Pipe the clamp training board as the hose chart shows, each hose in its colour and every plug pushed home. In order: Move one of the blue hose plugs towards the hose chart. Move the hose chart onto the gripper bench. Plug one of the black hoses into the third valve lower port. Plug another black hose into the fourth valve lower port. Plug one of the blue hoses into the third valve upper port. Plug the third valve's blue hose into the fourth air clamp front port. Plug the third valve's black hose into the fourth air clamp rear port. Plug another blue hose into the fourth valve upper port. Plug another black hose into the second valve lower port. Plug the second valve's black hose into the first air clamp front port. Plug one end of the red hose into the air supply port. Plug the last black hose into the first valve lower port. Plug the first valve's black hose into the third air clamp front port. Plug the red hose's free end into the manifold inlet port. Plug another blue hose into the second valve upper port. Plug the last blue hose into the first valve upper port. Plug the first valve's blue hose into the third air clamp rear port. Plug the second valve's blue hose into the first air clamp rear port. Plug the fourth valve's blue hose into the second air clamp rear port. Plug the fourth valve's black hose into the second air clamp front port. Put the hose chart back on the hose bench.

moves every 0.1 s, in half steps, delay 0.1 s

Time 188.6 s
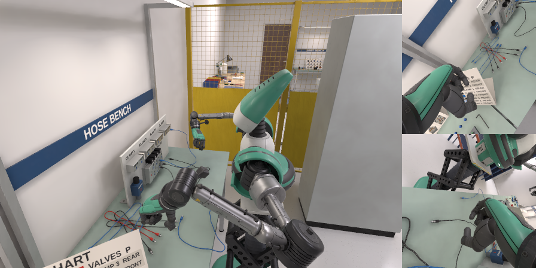C524 R495680575482597487560500420011t517528607i517565608m506544575r490540566l478539559e567631604 L470630373499600499579500439010t517471607i518435608m506456574r490460566l479461560e558626351

R504578472529450484500
R502576473529452482500
R500578473528452480500
R499578476530452479500
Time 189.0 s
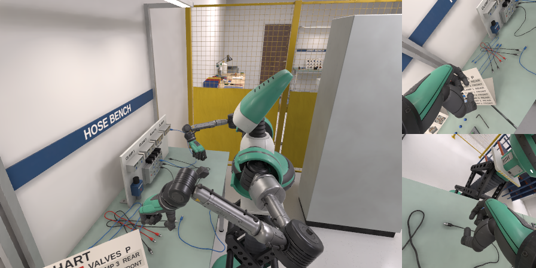C524 R496696570497600503584504447011t517528607i517565608m506544575r490540566l478539559e553638601 L470630373499600499579500439010t517471607i518435608m506456574r490460566l479461560e558626351

R499582478526458480500
R502586481523468483500e436524469
R503580485516478488500e454516475
R503562493
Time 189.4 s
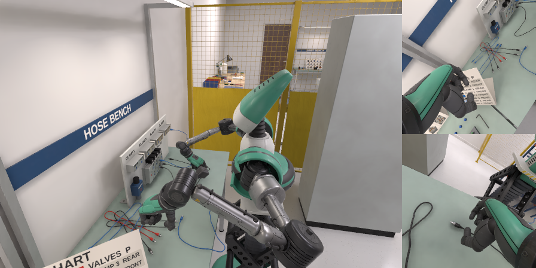C524 R496713567506598519595500469011t517528607i517565608m506544575r490540566l478539559e540644595 L469631373500600499579500439010t517471607i518435608m506456574r490460566l479461560e558626351

R503540495
R502518500
hold
hold
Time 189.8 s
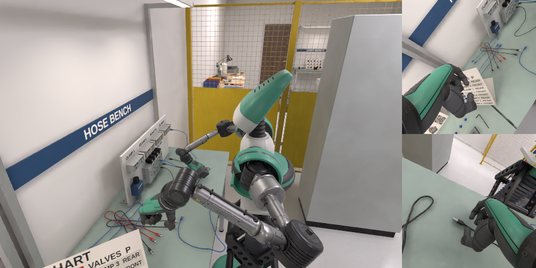C524 R497719567506598520595500470011t517528607i517565608m506544575r490540566l478539559e539646594 L470630373499600499579500439010t517471607i518435608m506456574r490460566l479461560e558626351

hold
R506508507500504500500
R513518514500508500500
R516526519500510498500
R516526517498508500500
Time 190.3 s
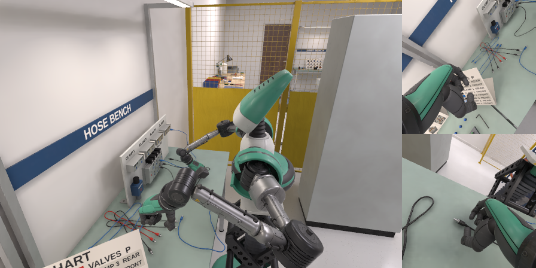C524 R498721568507598520594500467011t517528607i517565608m506544575r490540566l478539559e541646594 L469630373499600499579500439010t517471607i518435608m506456574r490460566l479461560e558626351

R511526512
R505524505500502500500
R500518500
R498512500
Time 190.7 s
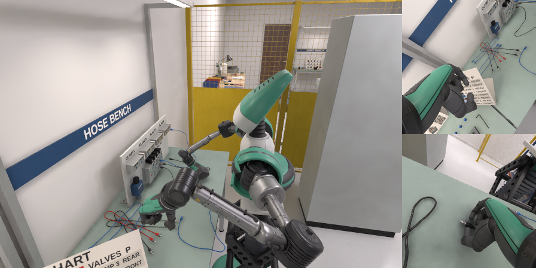C524 R500726570508598519593499464011t517528607i517565608m506544575r490540566l478539559e542648594 L470630373499600499579500439010t517471607i518435608m506456574r490460566l479461560e558626351

hold
hold
Rt500503500i500497500
Rt500505500i501495500
hold
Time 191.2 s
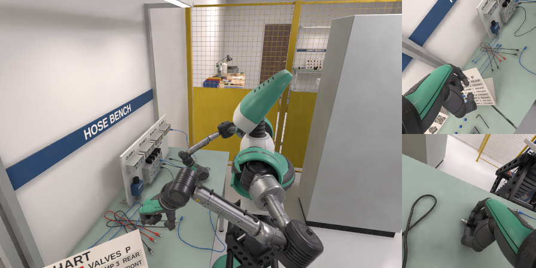C524 R500727570508598519593499464009t518530606i518564608m506544575r490540566l478539559e541648594 L470630373499600499579500439010t517471607i518435608m506456574r490460566l479461560e558626351

Ri501495500
Ri500495500
Rt500501500i500495500
Rt500501499i500497499m500500499
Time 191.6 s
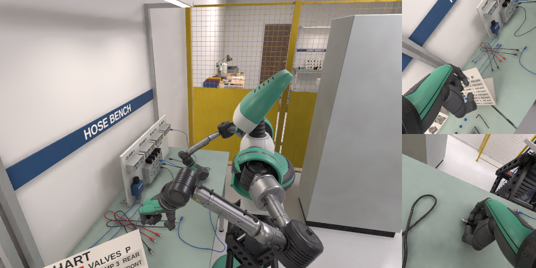C524 R500727570508598519593499464002t518533606i518558608m506544575r490540566l478539559e541648594 L470630373499600499579500439010t517471607i518435608m506456574r490460566l479461560e558626351

Rt501509495i502491494m500500497r500500498l501501498
Rt502516490i503485489r500500497l501501497
R500492500t503518489i504484489m500500497
R500480500t502519489i503483489m500500497r500500497l501501497
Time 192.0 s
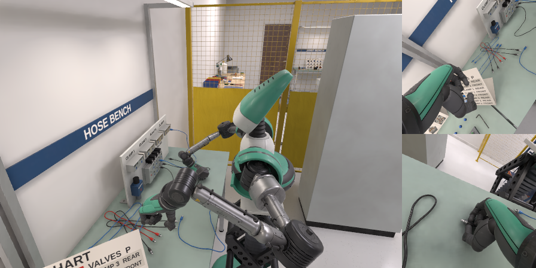C524 R500727570508598519593499464000t518535605i519556606m506544572r490540564l479539557e541648594 L470630373499600499579500439010t517471607i518435608m506456574r490460566l479461560e558626351

R500462500t502519490m500500497r500500497
R500448500t502518490m500500497l500500498
R502436500m500500497r500501497l500500498
R504432501
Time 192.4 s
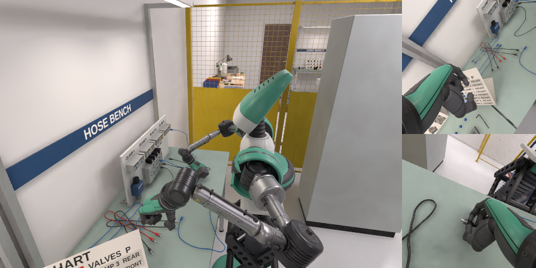C524 R500719570508598519593500464000t518536605i519556607m507544568r490540560l479540554e543644596 L470630373499600499579500439010t517471607i518435608m506456574r490460566l479461560e558626351

R502454502i504482488m500500497r500501497l500501498
R500482500
R500498500i504482488m500500497r500501498l500501498
hold
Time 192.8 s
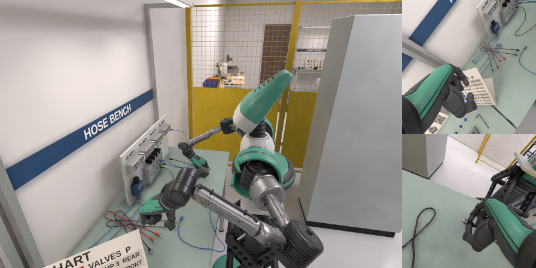C524 R500711570508598519593500464000t518536605i519556607m507544565r490541557l478541552e545642597 L470630373499600499579500439010t517471607i518435608m506456574r490460566l479461560e558626351

R500498500
R498486502498498502500m500501499r500501499
R495472507497494507500
R491460514495484515500
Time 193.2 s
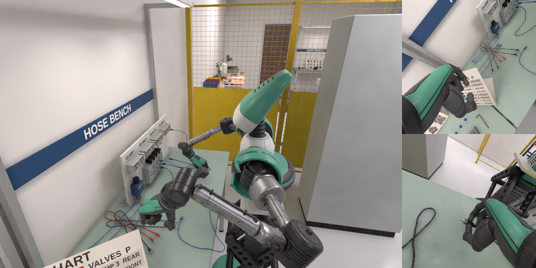C524 R500710571507598518594500465000t518536605i519556607m507544563r490542556l478541551e546641598 L469630373500600499579500439010t517471607i518435608m506456574r490460566l479461560e558626351

R486456521495476524500
R478450531494466530500
R470446543493458534500
R461444555495454534500
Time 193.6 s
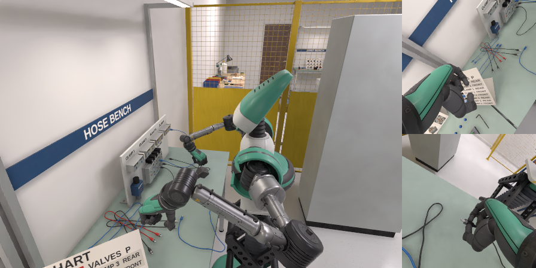C524 R495700576486598514597516483000t518536605i519556607m507545563r490543556l478541551e553635602 L470630373500600499579500439010t517471607i518435608m506456574r490460566l479461560e558626351

R452442563498452531500
R447444570504450528500
R442446574508450527500
R438450574510448527500
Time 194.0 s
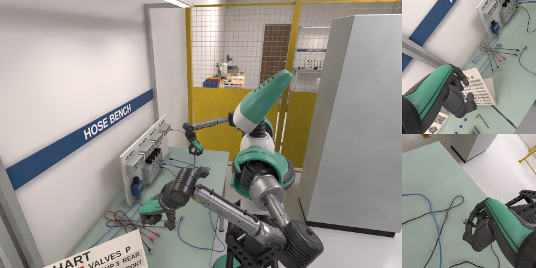C524 R486690587465593505593535512000t518536605i519556607m507545563r490543556l478541551e558632603 L470630373499600499579500439010t517471607i518435608m506456574r490460566l479461560e558626351

R435452577513448524500
R432456576517448521500
R432458574520448518500
R431462570522448516500
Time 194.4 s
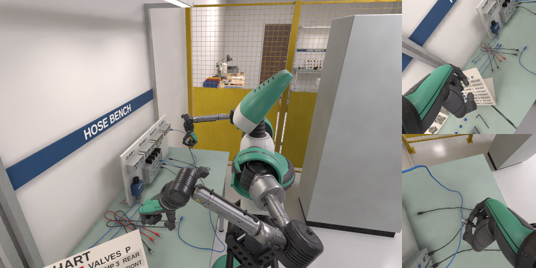C524 R471679603448586495572547551000t518536605i519556607m507545563r490543556l478541551e560629604 L470630373499600499579500439010t517471607i518435608m506456574r490460566l479461560e558626351

R432468566525450513500e487488499
R435476559529450510500e489490498
R437480550531452510500e485500497
R445486540528458506500e487504497
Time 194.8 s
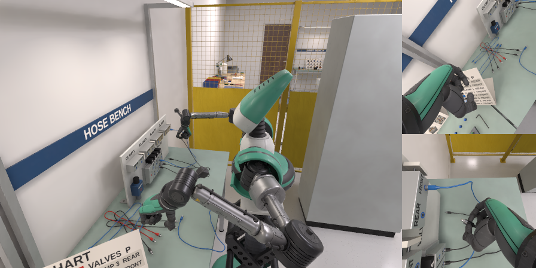C524 R457672616444583490545540580000t518536605i519556607m507545563r490543556l478541551e557627603 L470630373499600499579500439010t517471607i518435608m506456574r490460566l479461560e558626351

R453492530526466505500
R457498521519476502500
R463504516511486502500
R475504507
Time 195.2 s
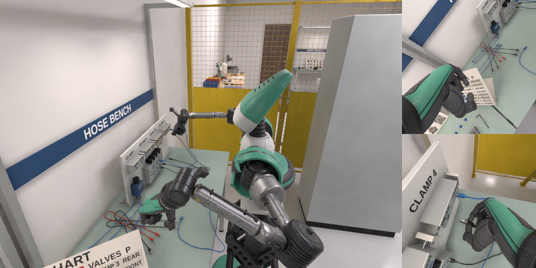C524 R448671622445583491525527593000t518536605i519556607m507545563r490543556l478541551e553628602 L470630373499600499579500439010t517471607i518435608m506456574r490460566l479461560e558626351

R491502504502500502500
hold
hold
hold
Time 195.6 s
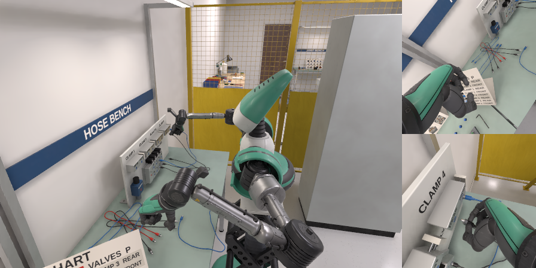C524 R445671623444583491524526594000t518536605i519556607m507545563r490543556l478541551e552628602 L470630373499600499579500439010t517471607i518435608m506456574r490460566l479461560e558626351

hold
R494500499
R489498498
R487498497
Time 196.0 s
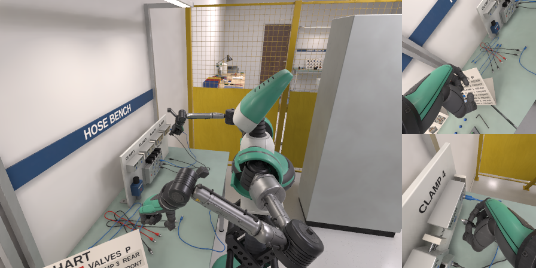C524 R444671623444583491524526594000t518536605i519556607m507545563r490543556l478541551e551629602 L470630373499600499579500439010t517471607i518435608m506456574r490460566l479461560e558626351

R489498498
R492498500
R492498500
R492498502
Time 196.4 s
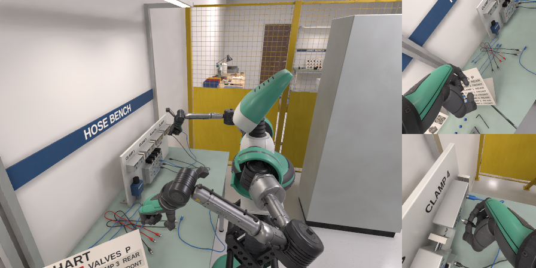C524 R442671623444583491524526594000t518536605i519556607m507545563r490543556l478541551e549629601 L470630373499600499579500439010t517471607i518435608m506456574r490460566l479461560e558626351

R494500501
R497496503
R496492501
R498490502
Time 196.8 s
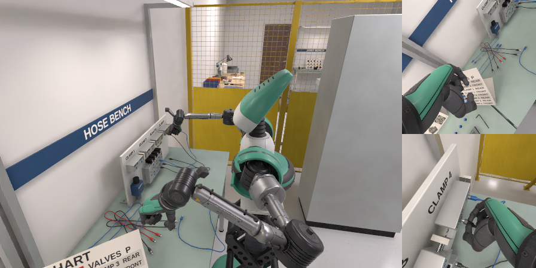C524 R442671623444583491524526594000t517536606i519556608m507545563r490543556l478541551e548629601 L470630373499600499579500439010t517471607i518435608m506456574r490460566l479461560e558626351

R498490500
R498488502
R498488502
R496486501
